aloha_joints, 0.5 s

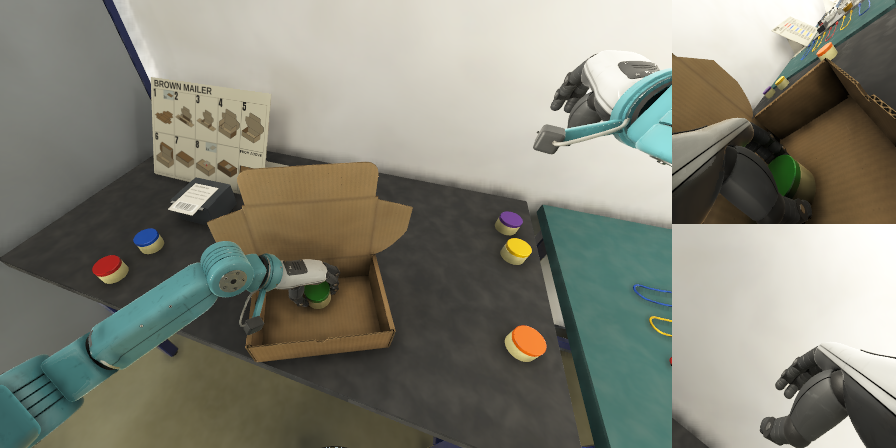R joints 90 60 -64 134 26 -94 74, 529 -279 1203, 59 -16 -79, 76 -20 61, 36, tips 15 21 124, 21 73 126, 4 72 125. L joints 30 34 -44 111 51 -53 -13, 436 64 850, 11 -18 -98, -49 85 -21, 48, tips 15 -14 124, 21 -76 125, 4 -77 125. Torso joints 318. Base. Head 4 46. Camera 144 6 1374, 69 5 -72, 7 -100 0
[0.516, 0.595, -0.774, 1.940, 0.890, -0.927, -0.231, 0.50, 0.015, -0.014, 0.124, 0.021, -0.076, 0.125, 0.004, -0.077, 0.125, 1.566, 1.056, -1.119, 2.345, 0.457, -1.639, 1.289, 0.38, 0.015, 0.021, 0.124, 0.021, 0.073, 0.126, 0.004, 0.072, 0.125, 0.318, 0.000, 0.000, 0.000, 0.072, 0.805]

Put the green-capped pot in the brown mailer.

[0.527, 0.600, -0.767, 1.963, 0.894, -0.951, -0.212, 0.53, 0.015, -0.011, 0.124, 0.021, -0.078, 0.126, 0.004, -0.079, 0.126, 1.423, 1.064, -1.144, 2.191, 0.466, -1.619, 1.373, 0.80, 0.015, -0.001, 0.124, 0.021, 0.094, 0.125, 0.004, 0.094, 0.125, 0.318, 0.000, 0.000, 0.000, 0.071, 0.804]
